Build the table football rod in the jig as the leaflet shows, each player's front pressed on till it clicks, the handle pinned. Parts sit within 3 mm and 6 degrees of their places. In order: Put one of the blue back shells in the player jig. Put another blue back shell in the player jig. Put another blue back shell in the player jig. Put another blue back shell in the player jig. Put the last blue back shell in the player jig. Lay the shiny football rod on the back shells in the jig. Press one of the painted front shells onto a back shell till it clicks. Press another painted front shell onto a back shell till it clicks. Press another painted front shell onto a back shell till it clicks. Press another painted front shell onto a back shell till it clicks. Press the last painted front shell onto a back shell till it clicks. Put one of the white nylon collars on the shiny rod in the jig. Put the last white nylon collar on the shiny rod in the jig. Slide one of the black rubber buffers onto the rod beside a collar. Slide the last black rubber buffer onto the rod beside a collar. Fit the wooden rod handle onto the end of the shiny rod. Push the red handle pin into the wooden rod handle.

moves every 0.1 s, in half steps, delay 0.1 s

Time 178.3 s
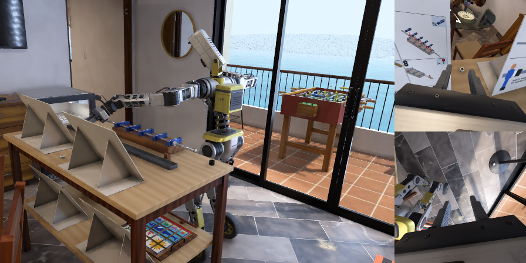C516 R538604842500600500516500599046e608564844 L364606622428556459451500587040e473565626

L567500594513500475500
L568502598513500475500
L568502598516500473500e496498504
L570500598516500473500e490504501
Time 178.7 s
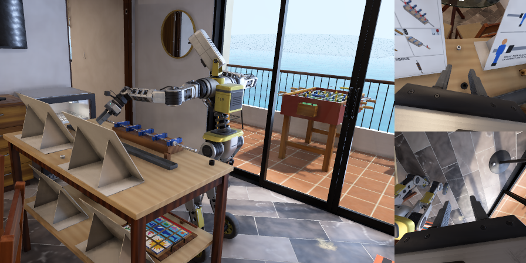C516 R538604842500600500516500599046e608564844 L378606642440572466451500587040e474564625

L570500598516500473500e482504503
L570500600516500473500
L570500600516500473500
L570498600514500473500
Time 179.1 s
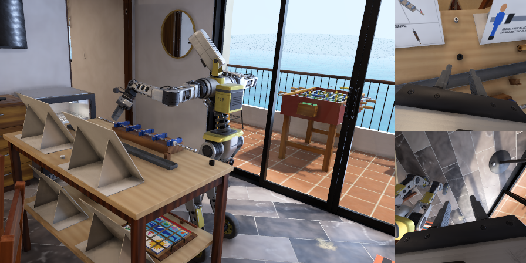C516 R538604842500600500516500599046e608564844 L392605660453584474451500587040e471564626

L570498600514500473500
L570498600516500473500e449504523
L570498600516498473500e448508527
L570498600515498475500
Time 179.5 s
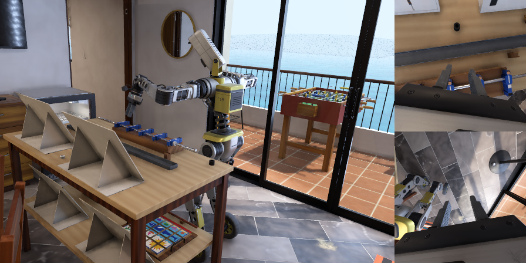C516 R538604842500600500516500599046e608564844 L407605681470594483451500587040e463564630

L570498600515500475500
L572496600516500473500
L569496596514500473500
L563496590513500475500
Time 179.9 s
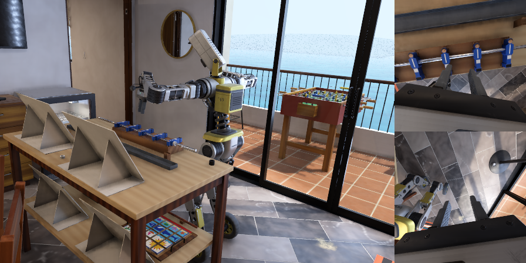C516 R538604842500600500516500599046e608564844 L424604705490599494451500587040e448564640

L550496571511500481500
L533498548509500488500
L517500523504500494500
hold
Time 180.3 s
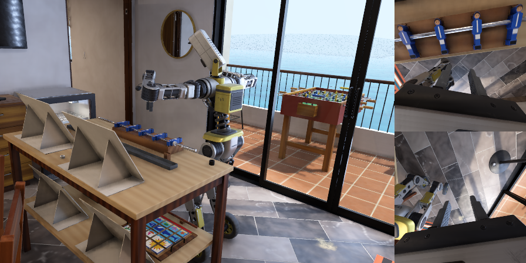C516 R538604842500600500516500599046e608564844 L431603715499600500451500587040e442563645

L500500502
hold
R502502504502502500505
R507506520508516498500
R516512541516532499500
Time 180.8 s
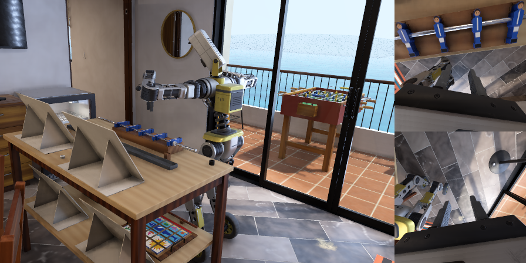C516 R538604842500600501517499599046e609564844 L431603716500600500451500587040e442563646

R523516561522546501497
R528518572528556502500
R530518576532560504500
R530518576532558508500
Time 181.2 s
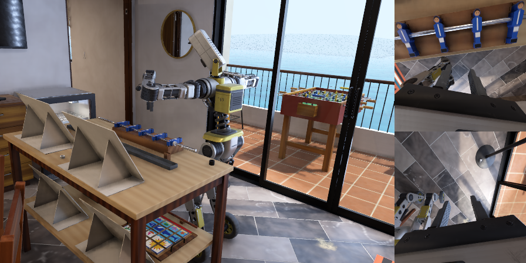C516 R542607854502599516547485587048e612564841 L431603716500600500451500587040e442563646

R530518576531556512500
R530518576533556514500
R530518576533556518500
R530518576535554520500
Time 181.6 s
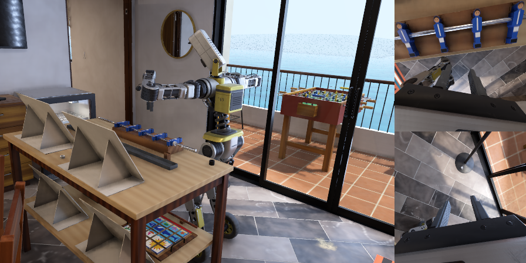C516 R549611870506593537580473554048e616563838 L431603716500600500451500587040e442563646

R530516574535552524500
R528516574535550526500
R528516574534548528500
R526514570534544530500
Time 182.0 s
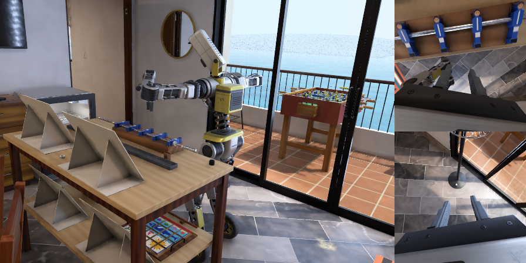C516 R555615887510583556597480512048e619562836 L431603716500600500451500587040e442563646

R523512555529534526500
R516508539519524517500
R507504520510512509500
hold
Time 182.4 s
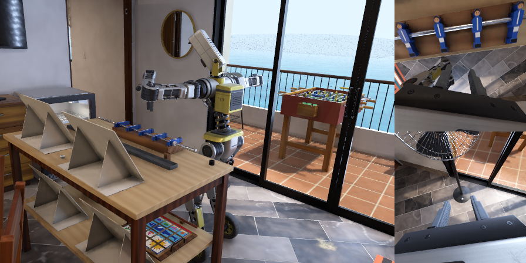C516 R560618899512572569599498484048e619562836 L431603716500600500451500587040e442563646

hold
hold
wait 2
B505500500
B514500500
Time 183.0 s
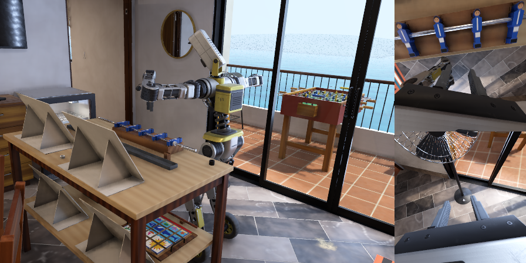C516 R560618900512571569598500483048e619562836 L431603716500600500451500587040e442563646

B525500500
R498502502500500500500 B535500500
B543500500
B551500501
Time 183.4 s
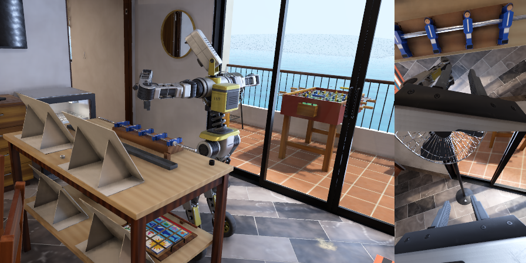C516 R553618906512571569598500483048e611562842 L424603722500600500451500587040e434563652

B558500501
B563500500
B566500500
B568500500
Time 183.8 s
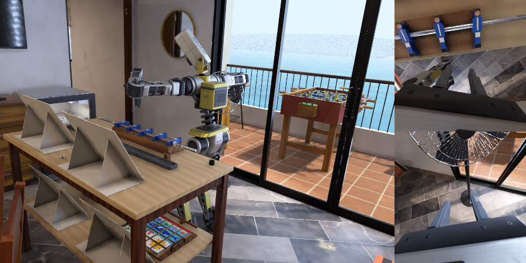C516 R531618924512571569599500483048e587562862 L403603739500600500451500587040e410563672

B569500500
L500500500 B568500500
B565500501
B560500501
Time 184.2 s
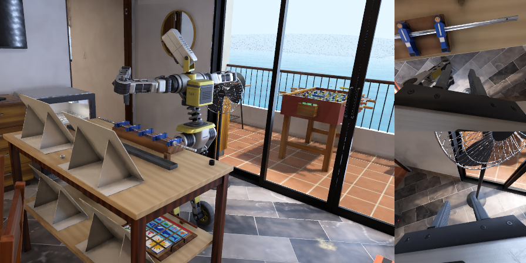C516 R511618940512571569599500483048e570562877 L383604756500600500451500587040e393563686

B555500500
B548500500
B541500500
B532500500
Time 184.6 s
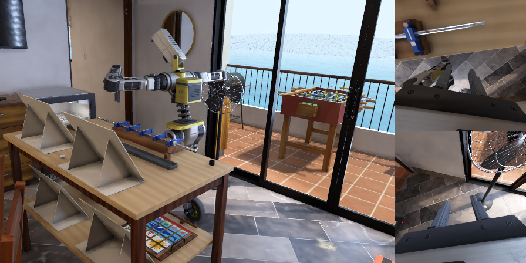C516 R492618956512571569599500483048e551562892 L364604772500600500451500587040e375563702

B522500500
B511500500
B503500501
B499500504
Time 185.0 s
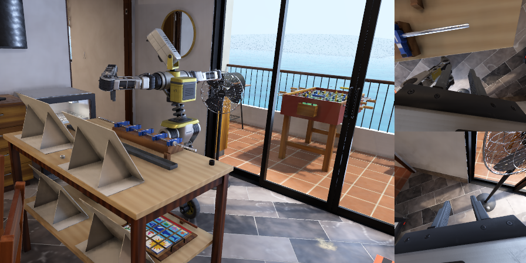C516 R484618963512571569599500483048e543562899 L356604778500600500451500587040e367563708

B499500508
B500500513
B501500518
B501500522
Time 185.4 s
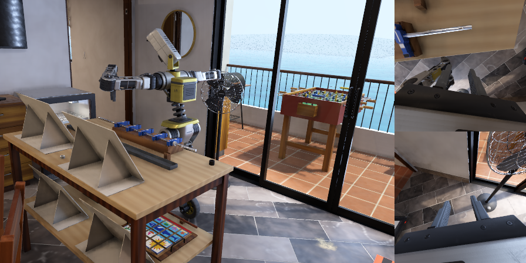C516 R481618963511571570599500485048e541562900 L357603775500600500449500586040e369563706

R498500500 B501500526
B500500530
R498500500 L500500498 B500500534
B500500539
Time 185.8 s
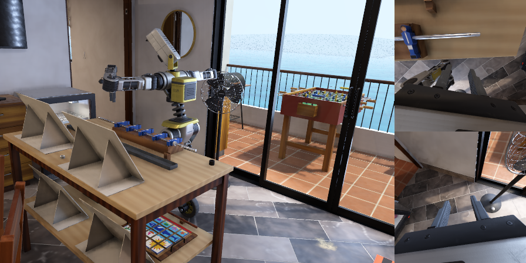C516 R468618963505571570600500493048e533562906 L359603767500600500442500582040e376563699

B500500543
R498500500 B500500547
L500500500500498500500 B500500550
B500500554
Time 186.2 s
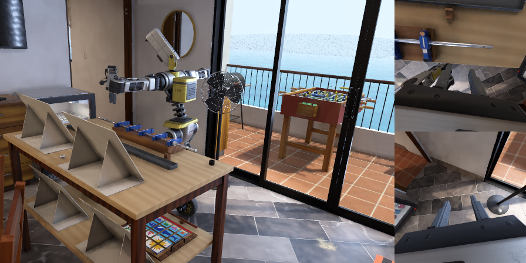C516 R446618962496571570600500505048e518562913 L363603753500600500432500574040e389563688

B500500557
B500500560
B500500564
B500500567
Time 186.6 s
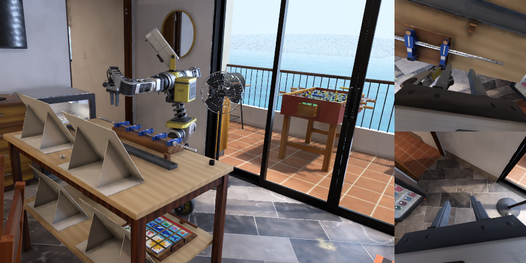C516 R418618956485571569598500522048e497562920 L371603736500600500420500560040e408563676

R498500500 B500500570
B500500572
B500500575
B500500577
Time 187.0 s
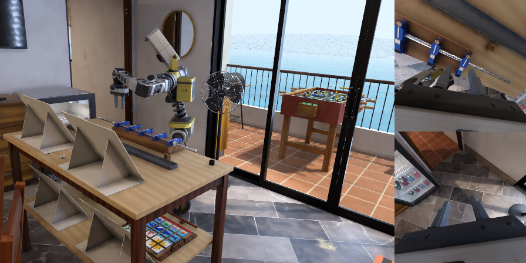C516 R385618942471571564591500542048e469562924 L385603718500600500410500543040e434563666

B500500579
L502500500 B500500581
B500500583
B500500585
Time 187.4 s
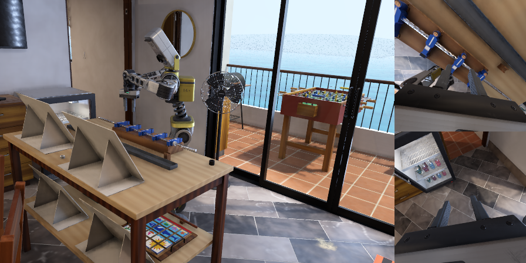C516 R352618919456571555578500562048e439562920 L405603700500600500402500520040e464563662

B500500586
B500500586
B500500587
B500500588
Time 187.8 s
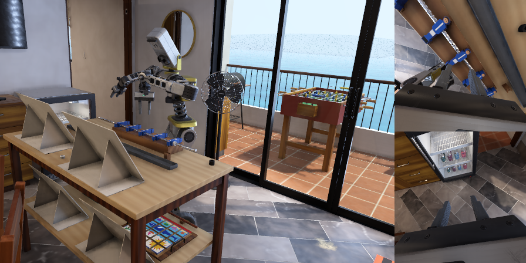C516 R324618885444571542560500580048e407562909 L431603688500600500400500494040e498563666

B500500588
B500500588
B500500588
B500500588
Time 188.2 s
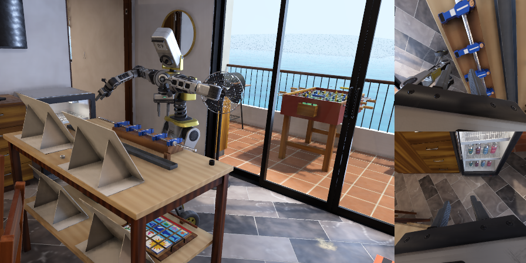C516 R305618844435571526537500593048e379562889 L460603682500600500405500468040e530563678

B500500587
B500500587
B500500586
B500500584
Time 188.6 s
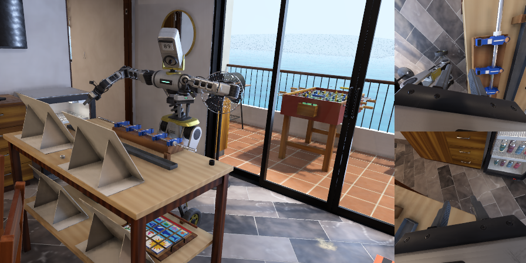C516 R297618795430571506508500600048e353562855 L493603685500600500418500442040e564563705

B500500582
B500500581
B500500579
B500500577
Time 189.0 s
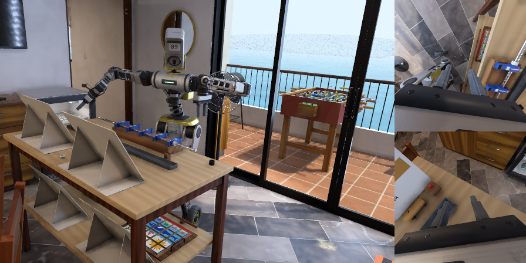C516 R302618753431571489484500599048e341562826 L519603694500600500435500424040e583563731

B500500575
B500500573
B500500570
B500500566
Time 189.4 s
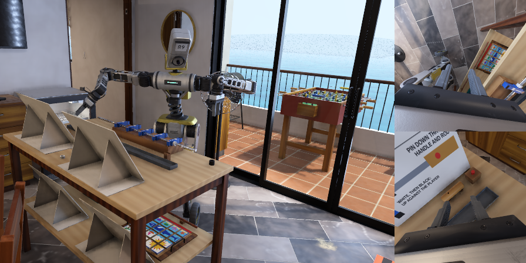C516 R313618721434571475464500593048e337562804 L537603706500600500451500413040e592563751

B500500563
B500500560
L500500498 B500500558
R500500502 B500500554
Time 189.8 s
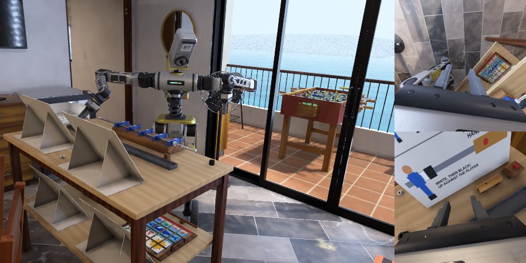C516 R329618693440571463447500585048e337562779 L552603721500600500469500405040e597563776

B500500550
B500500546
B500500542
B500500538
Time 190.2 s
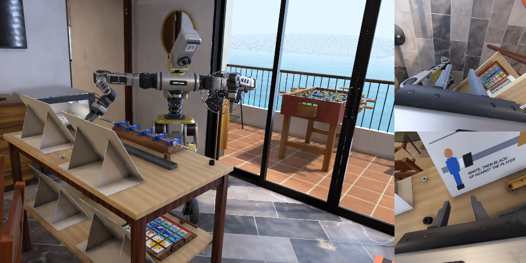C516 R346618674446571454435500576048e341562760 L562603735500600500484500401040e598563796

B500500534
B500500530
R498500500 B500500526
B500500522
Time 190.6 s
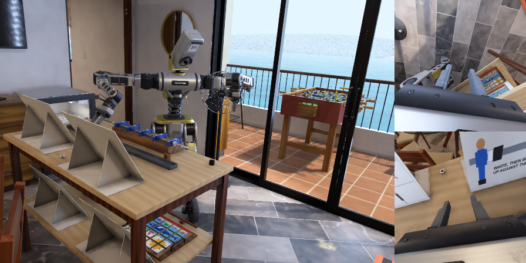C516 R360618662452571449427500569048e345562747 L568603745500600500494500400040e597563809

R498500502 B500500517
L498500498 B500500513
B500500508
hold
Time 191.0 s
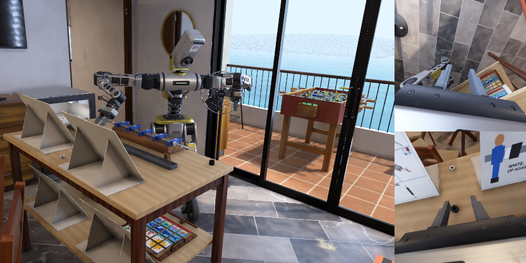C516 R367618656454571446424500565048e348562741 L570603751500600500500500400040e596563816

hold
hold
hold
R487506481
R470512460
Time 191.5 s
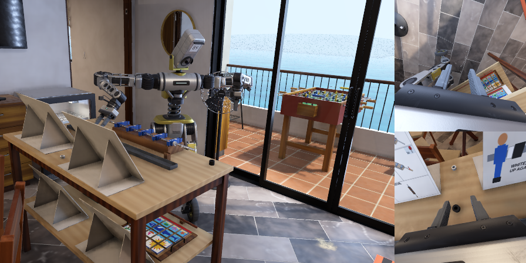C516 R367618656455571446423500564048e348562740 L570603751500600500500500400040e596563817

R454518437
R444520423
R439522414
R437524412500502500500
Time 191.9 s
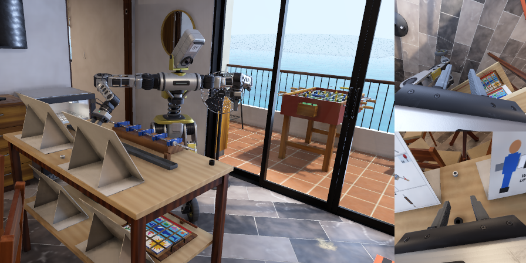C516 R358621643455571446423500564048e350565734 L570603751500600500500500400040e596563817

R435524412
R437524412
R439522414498500502500
R444520421
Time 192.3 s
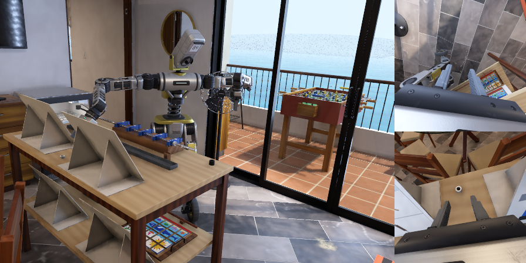C516 R343627622454572447424500565048e359573719 L570603751500600500500500400040e596563817

R457514441
R472508462
R485502481
hold
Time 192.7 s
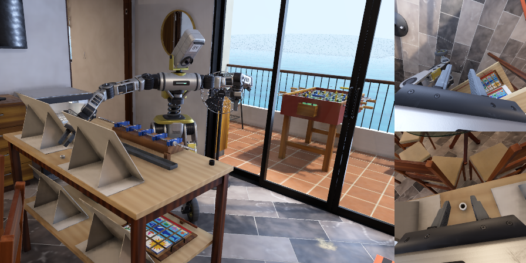C516 R335630612454571447424500565048e366577711 L570603751500600500500500400040e596563817

hold
R500500500
hold
hold
R500518500
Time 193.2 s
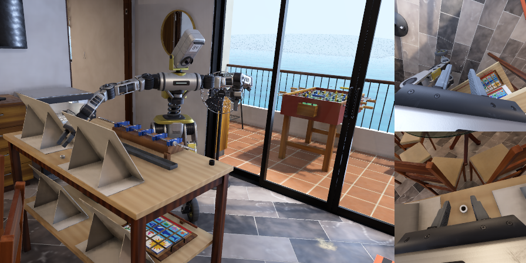C516 R335630611454571446424500565048e367577711 L570603751500600500500500400040e596563817

R502538498500502500500
R502556498
R502560498
R500552500
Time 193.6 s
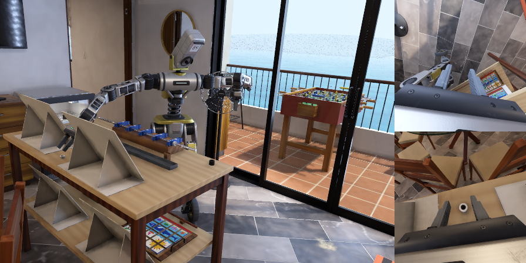C516 R335637610454571447425500566048e370580709 L570603751500600500500500400040e596563817

R500538500
R500520500
hold
R500500502
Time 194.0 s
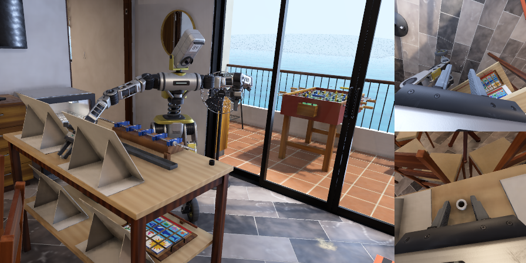C516 R335646610454571447425500566048e373584707 L570603751500600500500500400040e596563817

R500500502500500500460
R500500500500500500460
R500500500498500500473
hold
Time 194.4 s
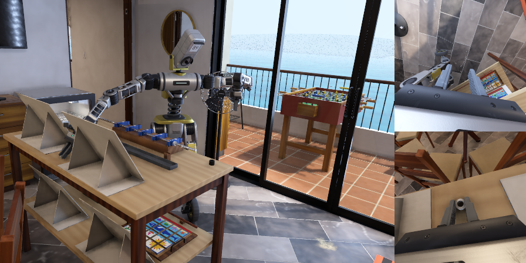C516 R335646610453571447425500566022e373584707 L570603751500600500500500400040e596563817

R500500500500500500500
hold
hold
hold
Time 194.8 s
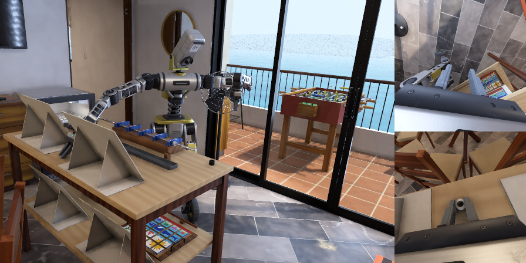C516 R335646610453570446425500566022e373584707 L570603751500600500500500400040e596563817

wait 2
R502476504500500496500
R509454515503502490500
R527456546508508468500
R552470577513514447500
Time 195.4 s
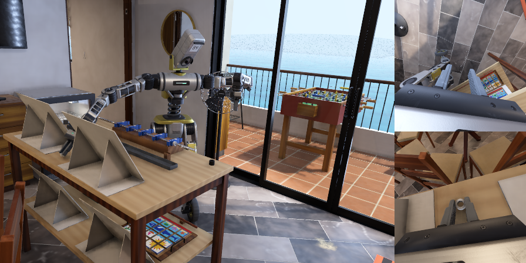C516 R336641612455572447425502566022e369581710 L570603751500600500500500400040e596563817

R565478596520518435500
R572482600524518431500
R574482600526520431500
R574480602530522432500
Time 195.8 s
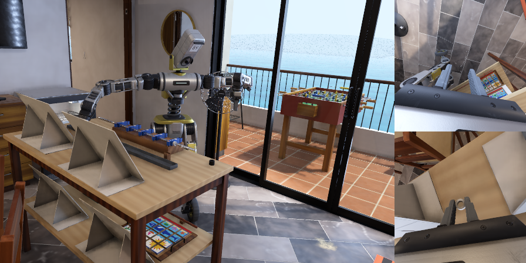C516 R349636630485591461439523576022e357572723 L570603751500600500500500400040e596563817

R574478602532522434500
R572476602536522436500
R572474602540522438500
R572472602540520438500
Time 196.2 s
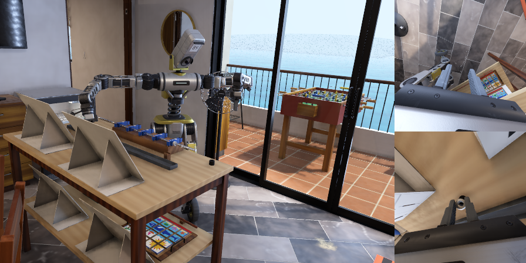C516 R364631652525595481466527590022e351565733 L570603751500600500500500400040e596563817

R568472600541520442500e486480537
R563472592541518448500e490486531
R548478569534512460500e495490520
R531486546524508473500e497492512
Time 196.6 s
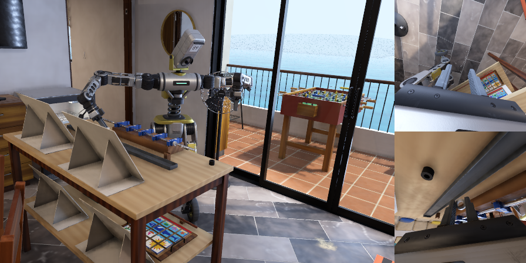C516 R379625673561580500487509599022e348560741 L570603751500600500500500400040e596563817

R515492523513504485500e498502506
Re500502502
R502500500
hold
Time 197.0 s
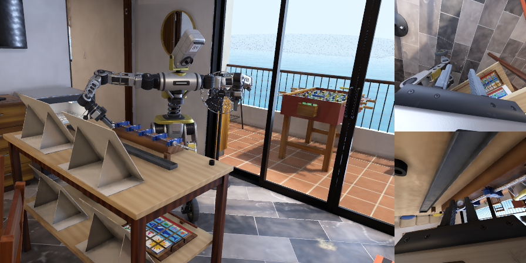C516 R383623679571571506491500600022e347559743 L570603751500600500500500400040e596563817

hold
B500500494
B500500484
B500500472
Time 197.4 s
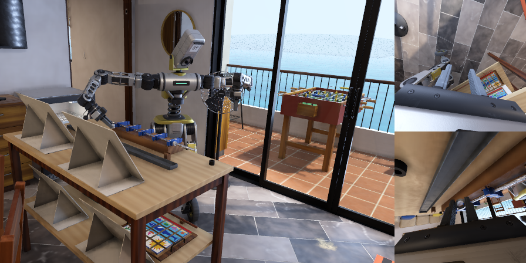C516 R382623679571571506492499600022e347559744 L570603751500600500500500400040e596563816

R498500500 B500500461
R498500502 L498500498 B500500451
R498500502 B500500442
B500500434
